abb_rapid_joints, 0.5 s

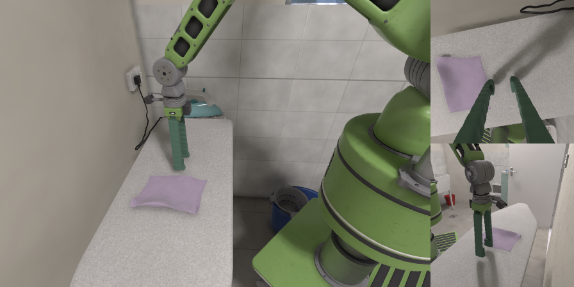R joints -33 52 90 0 38 -10, 590 341 919, 0 0 -100, 68 -74 -1, 50. Torso joints 105. Camera 54 646 1426, 61 -53 -59, -66 -75 0
MoveAbsJ [-33.1,52.0,89.8,0.5,38.2,-9.7], vmax, fine, tool0;
g_MoveTo 50.3;
Set_torso [105.0];

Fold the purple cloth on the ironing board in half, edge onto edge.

MoveAbsJ [-32.4,45.5,89.7,-0.2,44.8,-9.9], vmax, fine, tool0;
g_MoveTo 90.3;
